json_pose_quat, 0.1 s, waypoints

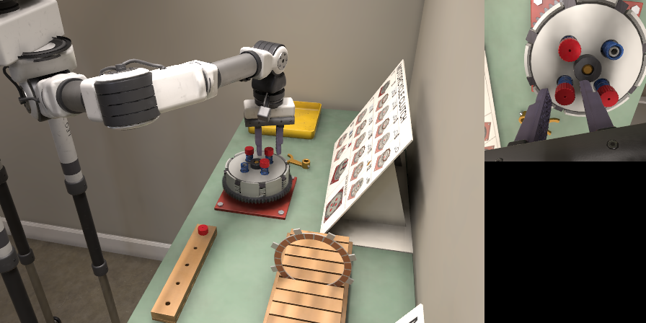R 697 132 119, 0 0 -100, -95 -32 0, 34. Base. Camera 895 -813 685, -23 82 -53, 97 25 -3
{"arm": {"position": [0.697, 0.132, 0.119], "rotation": [0.001, 0.811, -0.585, 0.001], "gripper": 0.034}, "base": [0.000, 0.000, 0.000]}

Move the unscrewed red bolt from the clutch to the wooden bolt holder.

{"arm": {"position": [0.698, 0.132, 0.119], "rotation": [0.001, 0.745, -0.667, 0.001], "gripper": 0.000}, "base": [0.000, 0.000, 0.001]}
